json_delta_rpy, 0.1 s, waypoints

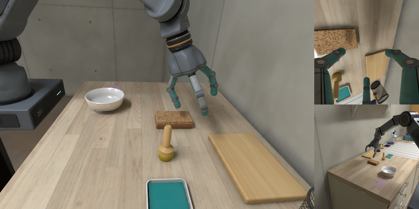R 696 -218 1011, 40 -9 -91, 77 -52 38, 103, tips 0 -64 147, 50 29 147, -49 28 147. Camera 537 -653 1226, 9 88 -46, 100 -8 5

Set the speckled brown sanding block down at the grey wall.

{"arm": {"position": {"x": -35.7, "y": 32.4, "z": 3.0}, "rotation": {"roll": 7.3, "pitch": -1.4, "yaw": -10.6}, "grip": 0.71, "thumb": {"thumb_x": 0.0, "thumb_y": 3.7, "thumb_z": -0.7}, "index": {"index_x": 1.8, "index_y": 0.6, "index_z": 0.1}, "middle": {"middle_x": -2.8, "middle_y": 1.6, "middle_z": 0.1}}}
